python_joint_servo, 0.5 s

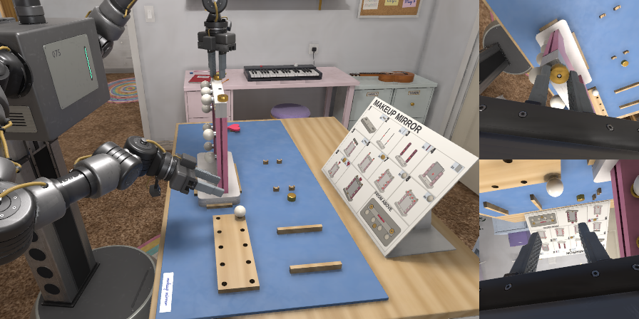R joints 56 52 -80 128 -12 -62 85, 552 -205 930, 85 23 -48, -29 96 -6, 54. L joints 137 8 -130 95 -55 45 55, 512 117 1135, 0 -1 -100, 87 -49 0, 25. Torso joints 712. Base. Camera 672 -888 1386, -8 87 -48, 100 9 0
right.servo_j([0.976, 0.913, -1.394, 2.228, -0.216, -1.078, 1.481])
right.gripper.move(0.054)
left.servo_j([2.399, 0.142, -2.264, 1.651, -0.954, 0.786, 0.956])
left.gripper.move(0.025)
torso.move(0.712)
base.move(0.000, 0.000, 0.000)

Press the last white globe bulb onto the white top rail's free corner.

right.servo_j([1.321, 0.658, -1.537, 1.873, -1.034, -0.742, 2.315])
left.servo_j([2.398, 0.141, -2.264, 1.651, -0.954, 0.785, 0.957])
left.gripper.move(0.000)
